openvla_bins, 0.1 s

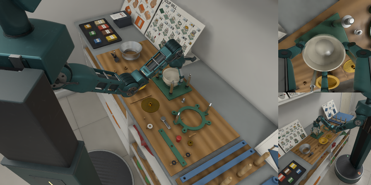R 188 -95 1105, 0 65 76, -53 64 -55, 108, tips 0 -64 153, 53 31 153, -54 31 153. Base. Camera 864, 0 -65 -76

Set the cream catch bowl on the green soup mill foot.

128 131 131 128 128 128 161 128 128 128 128 128 128 128 128 128 128 128 128
